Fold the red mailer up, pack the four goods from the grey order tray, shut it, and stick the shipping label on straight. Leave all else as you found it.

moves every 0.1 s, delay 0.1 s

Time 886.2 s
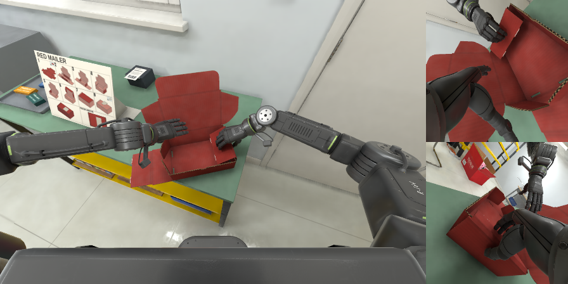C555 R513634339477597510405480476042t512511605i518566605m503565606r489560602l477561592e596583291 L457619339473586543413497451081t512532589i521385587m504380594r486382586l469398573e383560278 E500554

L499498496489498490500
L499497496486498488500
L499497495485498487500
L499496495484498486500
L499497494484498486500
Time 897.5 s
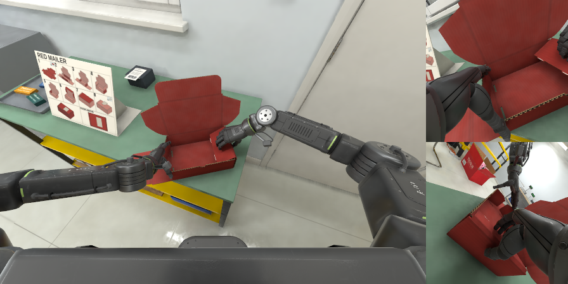C555 R513634340477597510405480476042t512511605i518566605m503565606r489560602l477561592e595583291 L461633322538591514526504403081t500516599i522385587m505380594r493384588l469398573e381574269 E500554

Lt496497499r487496494
Lt499508497r498495494
Lt500512496r503495495
Lt502510497r506497498
Lt506508499r504500500
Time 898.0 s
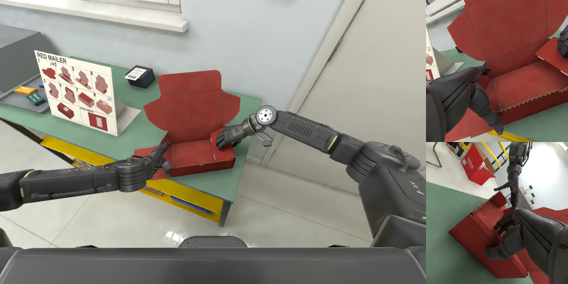C555 R513634340477597510405480476041t513511605i518566605m503565606r489560602l477561592e596583291 L461633322539591514526504403081t492510599i522385587m504380594r481379583l469398573e381574269 E500554

Lt507505500r503501501
Lt506503501
Lr500498497
hold
L501497499499500500500
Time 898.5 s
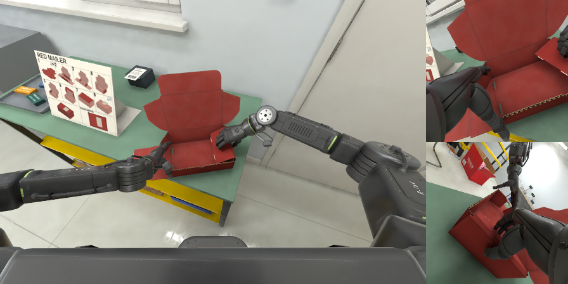C555 R513634340477597510405480476041t513511605i518566605m503565606r489560602l477561592e596583291 L461633322539591514526504403081t500518598i522385587m504380594r486382586l469398573e381574269 E500554

L501493499498500500500r500497496
L500490499497501499500
L500488499497501499500
L500489500496501499500
L500489502496501499500
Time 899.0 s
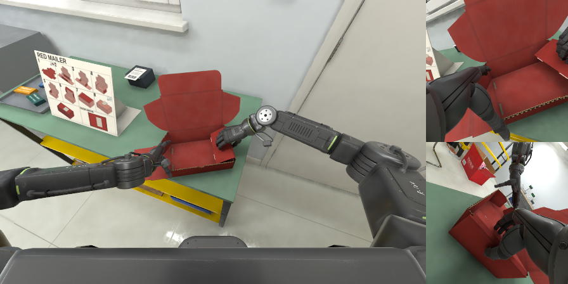C555 R513634340477597510405480476041t513511605i518566605m503565606r489560602l477561592e596583291 L461631322539591511525501403081t500518598i522385587m504380594r486381585l469398573e381573269 E500554

L500490505496501499500
L499492507496502499500
L500494508496501499500
L500496509e502493507
L500499509
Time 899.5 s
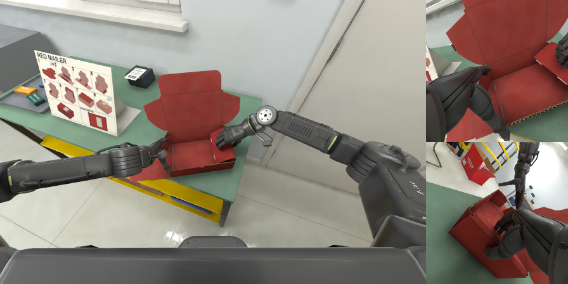C555 R513634340477597510405480476041t513511605i518566605m503565606r489560602l477561592e596583291 L461627324541591505523495403081t500518598i522385587m504380594r486381585l469398573e380570270 E500554

L500503507
L500504505
hold
hold
hold
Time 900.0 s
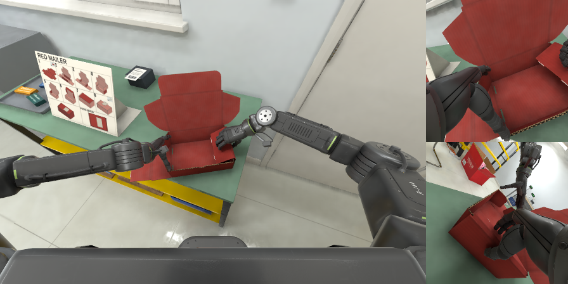C555 R513635340477597510405480476041t513511605i518566605m503565606r489560602l477561592e595583291 L461628327541591504523493403081t500518598i522385587m504380594r486381585l469398573e381569272 E500554

hold
L499500498
L497500498
L497501497
L498503498
L499504498
L500504499
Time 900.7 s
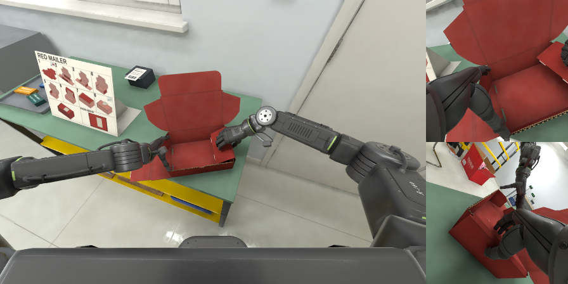C555 R513635340477597510405480476041t513511605i518566605m503565606r489560602l477561592e595583291 L460629327541591504523494403081t500518598i522385587m504380594r486380585l469398573e381569271 E500554

L500503499
hold
hold
Lr499495494
hold
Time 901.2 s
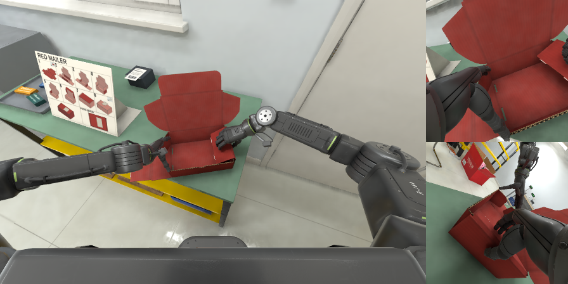C555 R513635340477597510405480476041t513511605i518566605m503565606r489560602l477561592e595583291 L460630327541591504523494403081t500518598i522385587m504380594r486380584l469398573e381570271 E500554

Lr499495494
L500500498r500501500
L501501497r500503504
L501502496
L501502496
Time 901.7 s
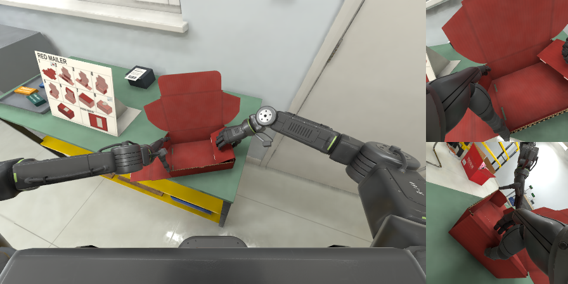C555 R513635340477597510405480476041t513511605i518566605m503565606r489560602l477561592e595583291 L460631326541591504523494403081t500518598i522385587m504380594r485379583l469398573e381570271 E500554

L501502495r500499498
L501502495t498499500r500497496
L502502495t497499499r499496494
L502502495t495497500r499496494
Lt495494500r499498497
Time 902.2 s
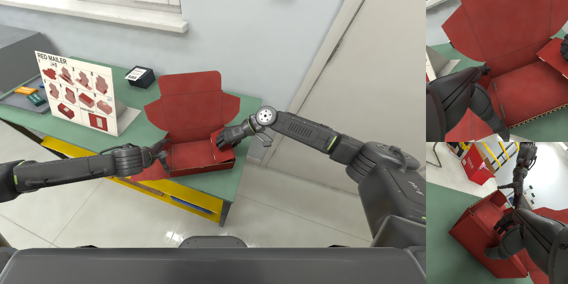C555 R513635340477597510405480476041t513511605i518566605m503565606r489560602l477561592e595583291 L460632325541591504523493403081t499519598i522385587m504380594r486376580l469398573e381571270 E500554

Lt494494500r500501501
Lt494495499r500502502
Lt496501498
Lt498507496r499498498
Lt500508497r498495494
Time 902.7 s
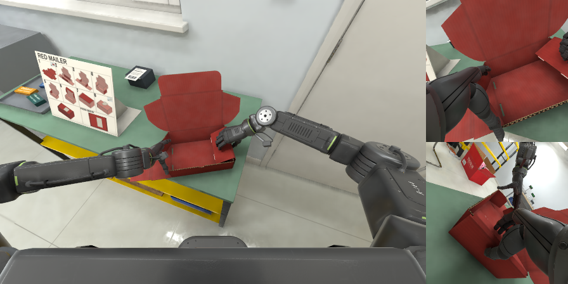C555 R513635340477597510405480476041t513511605i518566605m503565606r489560602l477561592e595583291 L460632324541591504524494403081t492516596i522385587m504380594r486379583l469398573e381571270 E500554

Lt502505499r499497496
Lt506500503r500501501
L500499499t507497504r501505506
L500495499r501506506
L501491499t503500501r501504504
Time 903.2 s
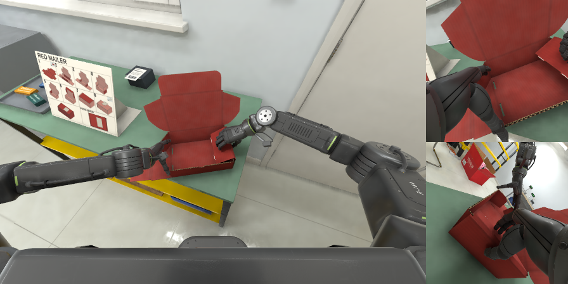C555 R513635340477597510405480476041t513511605i518566605m503565606r489560602l477561592e595583291 L460632324541591504523494403081t498518598i522385587m504380594r485379582l469398573e381571270 E500554

L498490502r501504504
L494493505501498501500r500501501
L491495507501497502500
L489497508502496503500r500499499
L489498509501496503500
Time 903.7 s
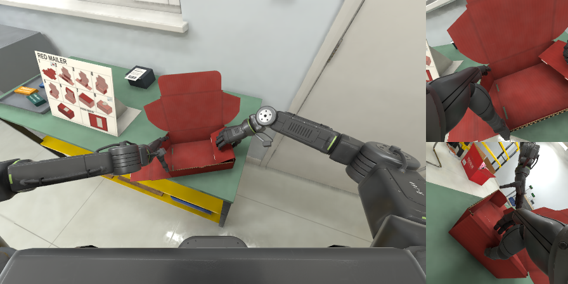C555 R513635340477597510405480476041t513511605i518566605m503565606r489560602l477561592e595583291 L458629326540592505525495403081t501518599i522385587m504380594r486383586l469398573e380570270 E500554

L489498509501496503500
L493498507
L496498503
hold
hold
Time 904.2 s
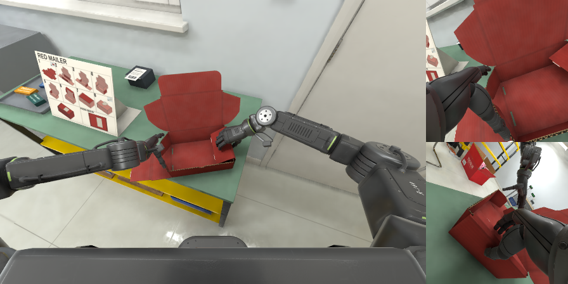C555 R513635340477597510405480476041t513511605i518566605m503565606r489560602l477561592e595583291 L455628329537593508529496405081t501518598i522385587m504380594r486382586l469398573e380569270 E500554

hold
Lt511500501i496514510m499521507r503518511l507505505
Lt512506498i496510508m499516503r503512507l507502502
Lt507510494i497502501m500506498r503503500l504497497
Lt503511491i499496495m500495493r501494494l500494493
Lt501508493i500495495r501496496
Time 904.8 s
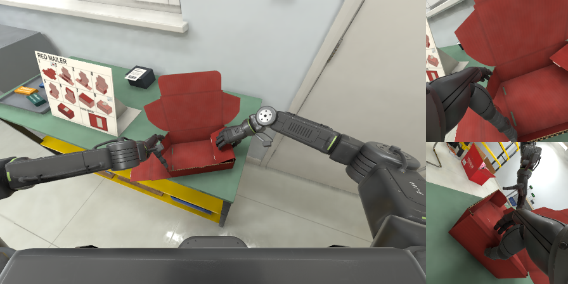C555 R513635340477597510405480476041t513511605i518566605m503565606r489560602l477561592e595583291 L455628329537593508530496405081t511525595i518393593m503394596r489392591l475398574e380569269 E500554

Lt502504496i500499498m500497496r500499498
Lt502502497
hold
Lt500501499
L501500499
L501503498
L501505497
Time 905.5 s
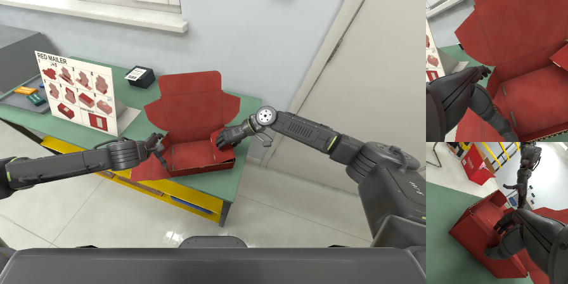C555 R513635340477597510405480476041t513511605i518566605m503565606r489560602l477561592e595583291 L455628329537593508530496405081t513531589i518390590m503389591r489389588l474395570e380569270 E500554

L501507497
L501507498
L501505499
L501503499
hold
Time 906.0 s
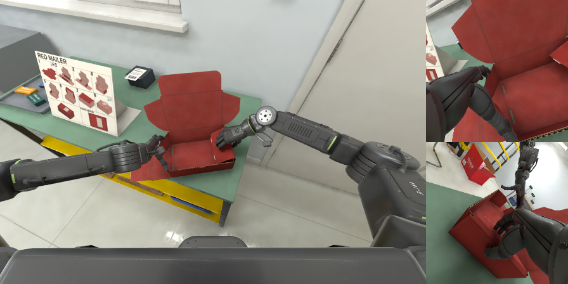C555 R513635340477597510405480476041t513511605i518566605m503565606r489560602l477561592e595583291 L455631329537593508530496405081t512531589i518390590m503389591r489389588l474395570e380570270 E500554

hold
hold
L501501498
L500502498
L500503497
L500503497
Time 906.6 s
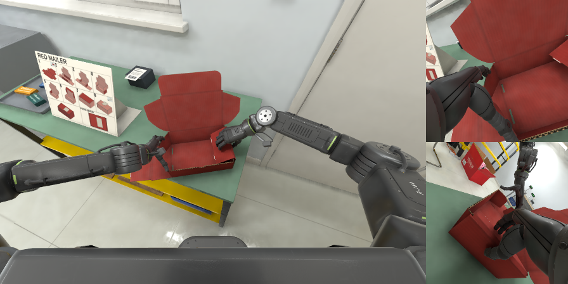C555 R513635340477597510405480476041t513511605i518566605m503565606r489560602l477561592e595583291 L455632329537593508530497405081t512531589i518390590m504388590r489389588l474395570e381571270 E500554

L501503496m499502501
L501503496
Lm499503502
hold
Lm498504503
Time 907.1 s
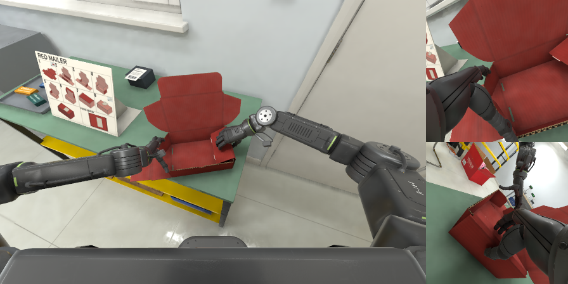C555 R513635340477597510405480476041t513511605i518566605m503565606r489560602l477561592e595583291 L455632328536593509530497405081t512531589i518390590m504388589r489389588l474395570e380571269 E500554

hold
hold
Lm498504503
L501502499
L502502497
